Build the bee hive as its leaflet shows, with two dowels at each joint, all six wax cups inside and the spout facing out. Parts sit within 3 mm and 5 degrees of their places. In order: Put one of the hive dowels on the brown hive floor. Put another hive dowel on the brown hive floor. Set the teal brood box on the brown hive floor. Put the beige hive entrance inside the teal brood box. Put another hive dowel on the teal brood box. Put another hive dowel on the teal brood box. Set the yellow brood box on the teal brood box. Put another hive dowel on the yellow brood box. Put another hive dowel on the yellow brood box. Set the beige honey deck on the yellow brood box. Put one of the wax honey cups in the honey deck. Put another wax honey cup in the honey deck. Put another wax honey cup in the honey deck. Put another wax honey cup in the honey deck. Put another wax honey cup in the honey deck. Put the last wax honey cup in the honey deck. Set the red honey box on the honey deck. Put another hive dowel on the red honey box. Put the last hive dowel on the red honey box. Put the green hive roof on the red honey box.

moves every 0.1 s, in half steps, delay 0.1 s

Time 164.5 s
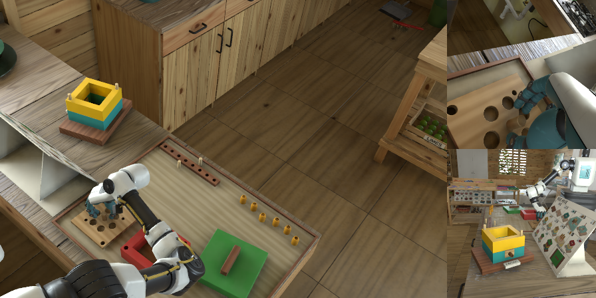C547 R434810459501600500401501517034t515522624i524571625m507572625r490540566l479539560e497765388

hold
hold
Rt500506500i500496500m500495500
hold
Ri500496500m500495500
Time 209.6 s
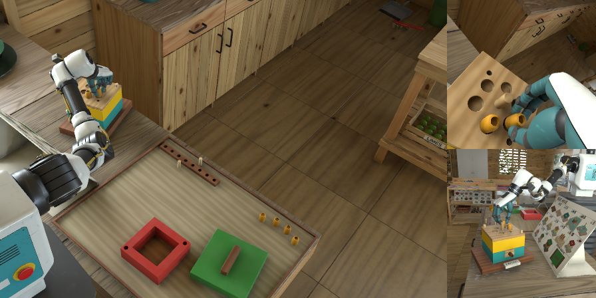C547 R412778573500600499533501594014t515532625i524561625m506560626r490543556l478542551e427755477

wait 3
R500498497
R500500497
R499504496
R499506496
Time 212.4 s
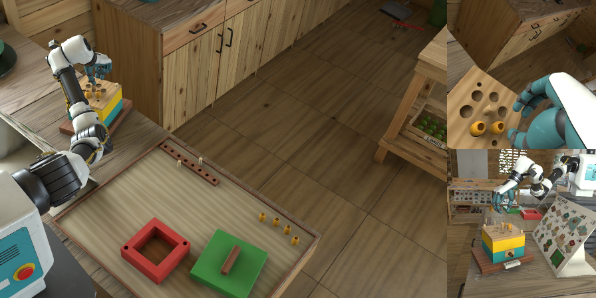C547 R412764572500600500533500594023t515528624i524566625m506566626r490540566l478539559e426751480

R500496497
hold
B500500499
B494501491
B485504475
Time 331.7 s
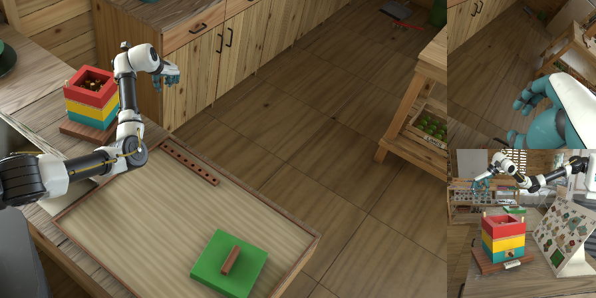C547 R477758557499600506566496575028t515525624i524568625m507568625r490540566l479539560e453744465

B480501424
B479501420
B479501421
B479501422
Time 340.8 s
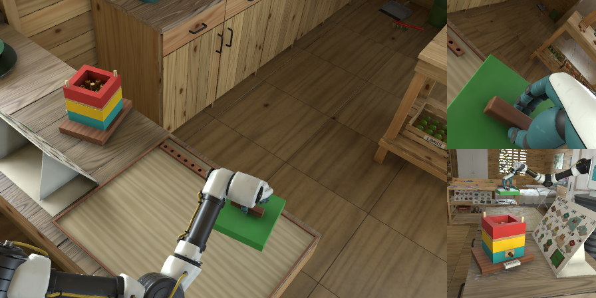C547 R542763441500600499542500591016t515530624i524561625m507561626r490542556l478542551e484742360

R484468489500460500500
R481468487502460500500
R481466485502462500500
R480466483500462500500
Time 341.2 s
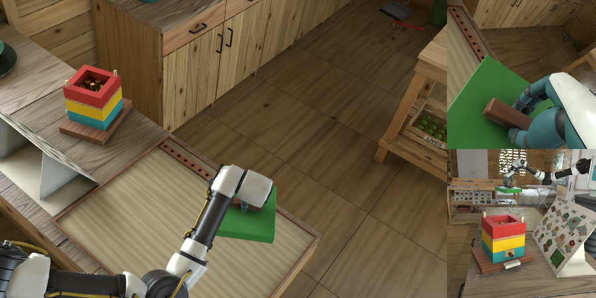C547 R539758439501600500515500599016t514529624i525560626m507561626r489543556l478542551e487737359

R479466484500460500500
R479464484500460502500t503523492i498491497
R480464483500462502500
R481466485500462500500
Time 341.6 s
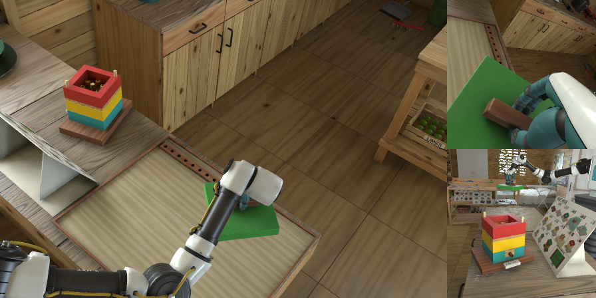C547 R536752436500600501486500599016t514529624i525560626m507561626r489543556l478542551e488733361

R480472490500462500500
R476476494500460500500
R473484499500460500500
R477488498500470500500
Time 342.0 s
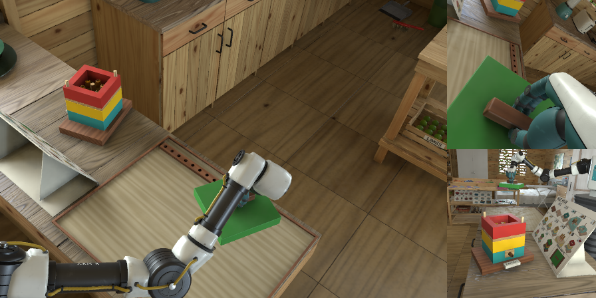C547 R533747434500600501459499591016t514529624i525560626m507561626r489543556l478542551e488730367

hold
hold
hold
hold
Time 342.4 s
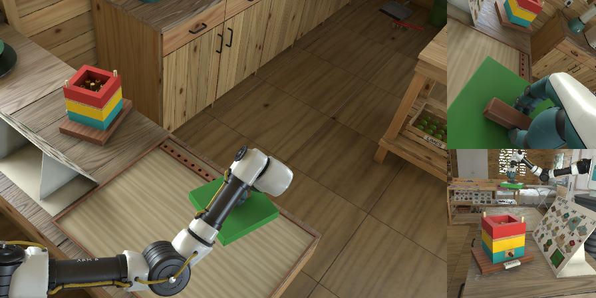C547 R531747435500600501450499587016t514529624i525560626m507561626r489543556l478542551e487730371

Rt504523492
R495494497
hold
R495492495
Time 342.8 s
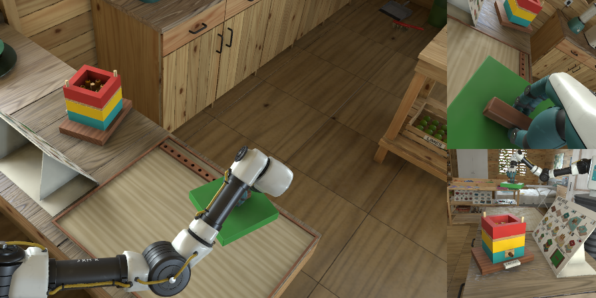C547 R531747435500600501450499587016t515529624i525561626m507561626r489543556l478542551e487730371

hold
hold
hold
B502502504
B508507516
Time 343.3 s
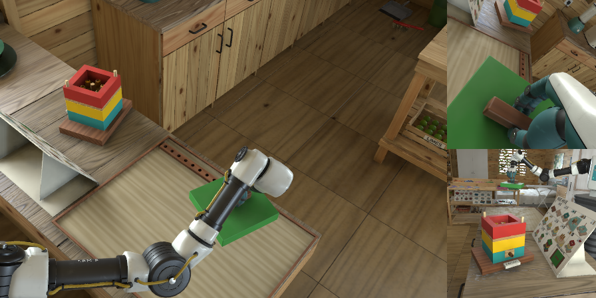C547 R531747434500600501450499587016t515529624i525561626m507561626r489543556l478542551e487730371

B516514533
R490494510498498498500 B523522548
B528527559
B530529565
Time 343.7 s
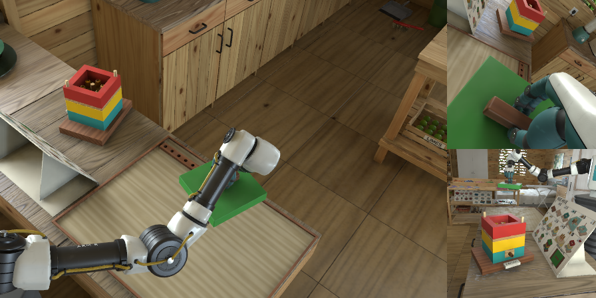C547 R521747455500600501442499582016t515529624i525561626m507561626r489543556l478542551e482730390

B530530565
B528527560
B524522550
B517516536
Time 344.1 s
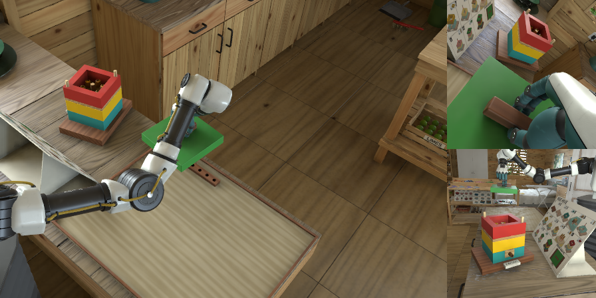C547 R489747501500600500427500569016t515529624i525561626m507561626r489543556l478542551e466730427

B509508519
B505503511
B510504517
B520507533
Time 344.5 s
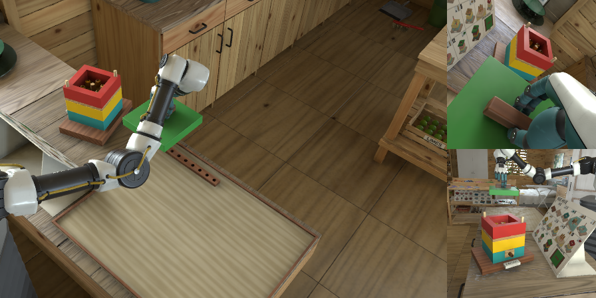C547 R476747515500600500422500563016t515529624i525561626m507561626r489543556l478542551e458729440

B528511547
B535514559
B539516564
B540517566
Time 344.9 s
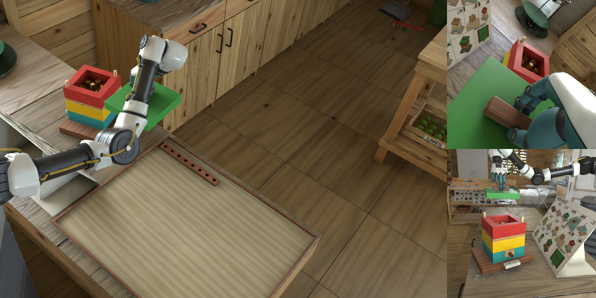C547 R453747542500600501415500552016t516529624i525561626m507561626r489543556l478542551e443730467

B537515561
B531512552
B523510540
B513506523
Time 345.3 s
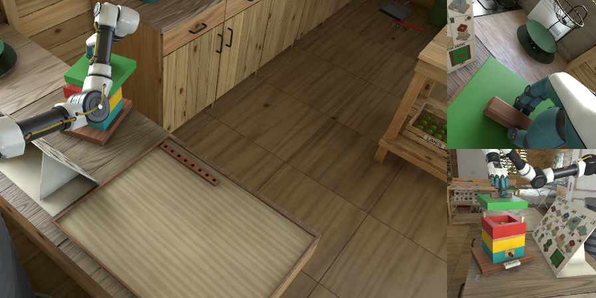C547 R413747575500600500407500536016t516529624i525561626m507561626r489543556l478542551e420730497

hold
hold
hold
hold
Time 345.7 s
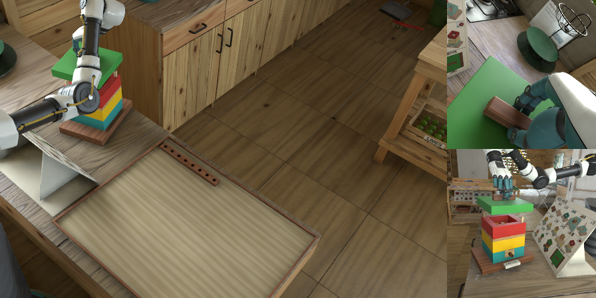C547 R405747580500600500405500532016t516529624i525561626m507561626r489543556l478542551e414729503

hold
hold
hold
hold
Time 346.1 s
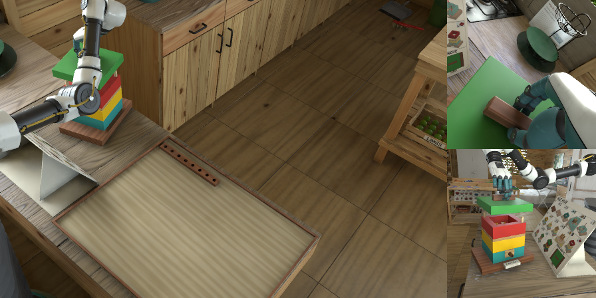C547 R405747580500600500405500532016t516529624i525561626m507561626r489543556l478542551e413730504

hold
hold
R503508495499502502500
R505524496499502506500
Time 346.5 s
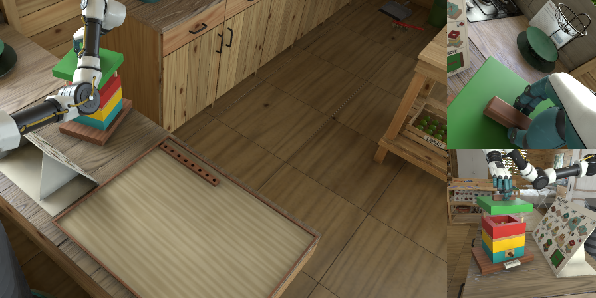C547 R405747580500600500405500532016t516529624i525561626m507561626r489543556l478542551e414730504

R505528496
R503520495
R499506495
hold
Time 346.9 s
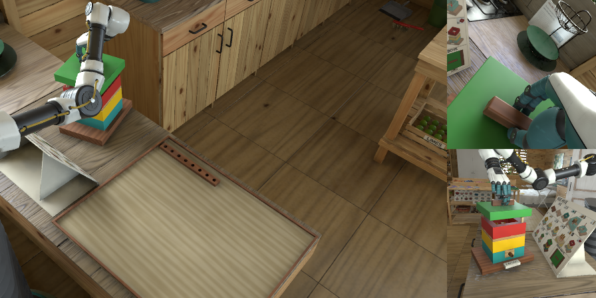C547 R406753580497600500406497533016t516529624i525561626m507561626r489543556l478542551e415731502

hold
hold
hold
R499494495498500499500
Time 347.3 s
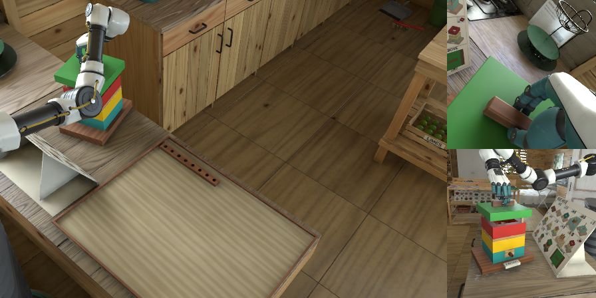C547 R406754580497600500406497533016t516529624i525561626m507561626r489543556l478542551e415731502

R499496495
R498500496
R499504497
R499506495t501522492i498490496m498488494
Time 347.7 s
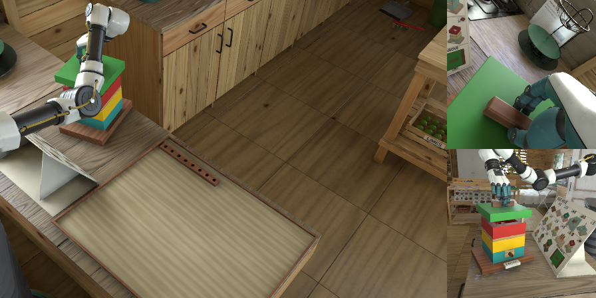C547 R406754580498600499406498533016t516529624i525561626m507561626r489543556l478542551e415732502

R499506495
hold
hold
hold
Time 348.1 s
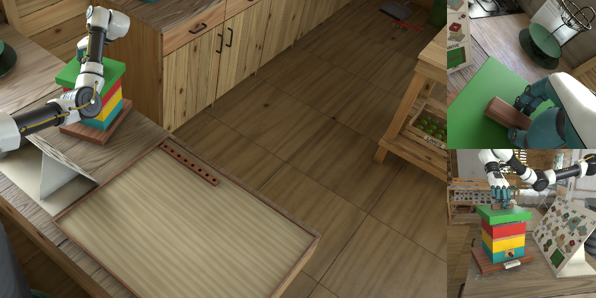C547 R406757580498600499406498533016t515529624i524561625m506561625r489543556l478542551e415732502

hold
hold
hold
R497492494
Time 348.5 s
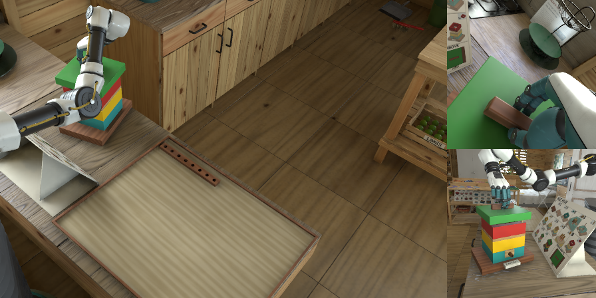C547 R406757580498600499406498533016t515529624i524561625m506561625r489543556l478542551e415732502

hold
hold
hold
hold
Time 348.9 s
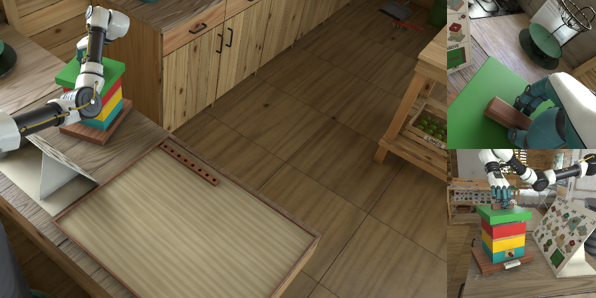C547 R406757580498600499406498533016t515529624i524561625m506561625r489543556l478542551e415732502

hold
R498500496
R496508495
R497512494
R498508492
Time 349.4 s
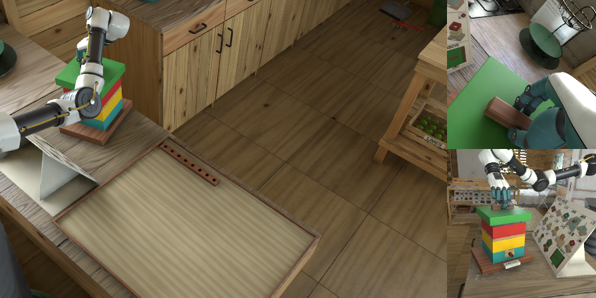C547 R406758580498600499406498533016t515529624i524561625m506561625r489543556l478542551e415733502

R500506493
R500502493
R499498495
hold
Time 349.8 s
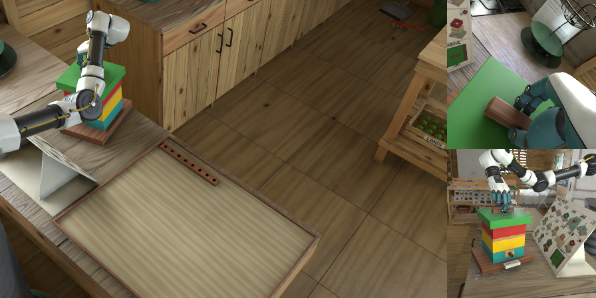C547 R406761580498600499406498533016t515529624i524561625m506561625r489543556l478542551e416734501

hold
R498496496
R497496498
hold
R497496498
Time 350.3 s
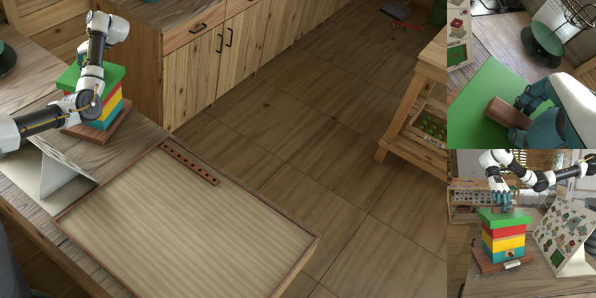C547 R406761580498600499406498533016t515529624i524561625m506561625r489543556l478542551e415734501

hold
hold
R497500498t501512497i499495498m500494497
Rt500501500i500500501m500499500
Rt500498500i500502500m500502500
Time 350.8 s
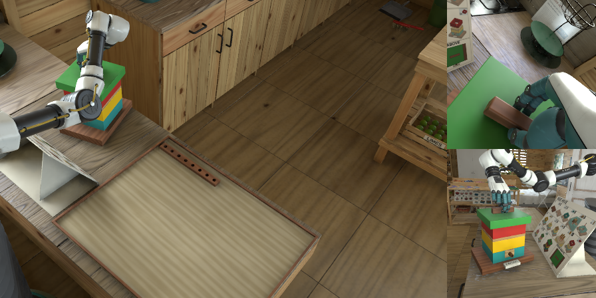C547 R406761580498600499406498533017t515528624i524561625m506561625r489543556l478542551e415734501

Rt500496500i500504500m500504500
Rt500491499i500511499m500512499r500499502l500499501
Rt500491500m500510500r500500504l501498505
Rt500492500r500499504l500499504
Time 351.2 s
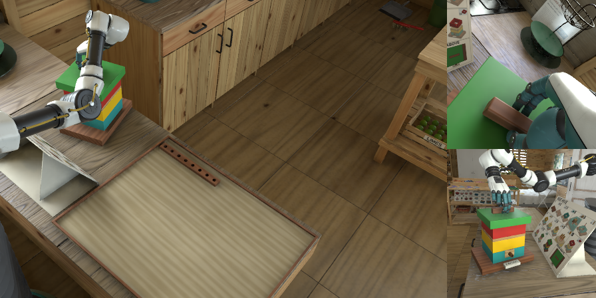C547 R405761580498600499406498533030t515523624i524568625m506569625r490542557l478541551e415734501

Rt500494500i499502500r501497504l501498504
R501494494r501498504l501499504
R501486494r500498504l501499504
R499472495t500501500r500500502l500501503
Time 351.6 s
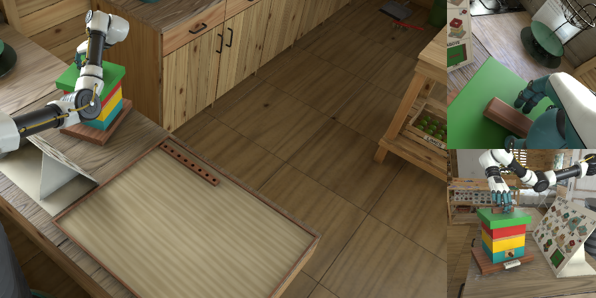C547 R406761580498600499406498533040t515517624i524572625m506572625r490540563l479539557e415734501

R497454494t500504500r500500502l500500501
R497446494l500500501
R496446495t500503500
R498460496
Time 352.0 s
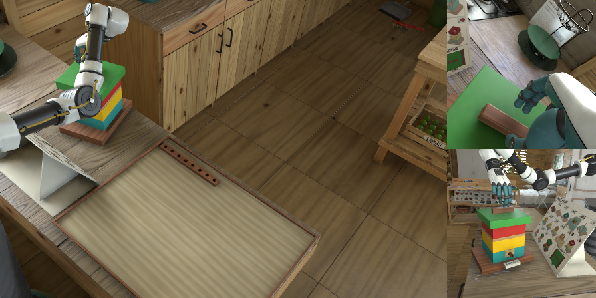C547 R406752580498600499406498533037t515520624i524572625m506572625r490540565l479539559e415731502

R498480496
hold
hold
hold
hold
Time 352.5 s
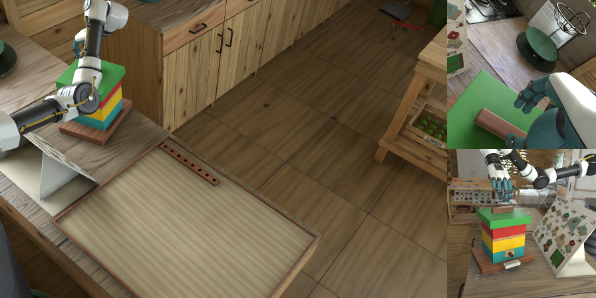C547 R405749580498600499406498533037t515521624i524572625m506572625r490540565l478539560e413730504

R498466487
R495436476
R491430451502502501500
R485442426
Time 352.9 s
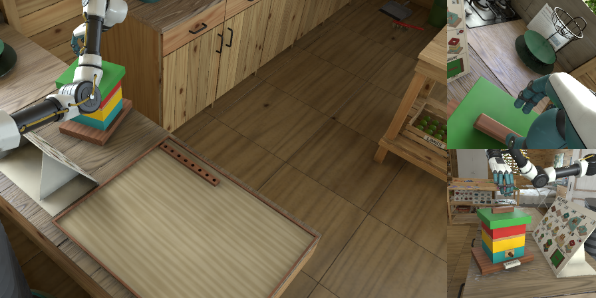C547 R405741578497600499406498533037t515521624i524572625m506572625r490540565l478539560e414728504

R483458421500500500500
R483474434
R485486461
R490494485
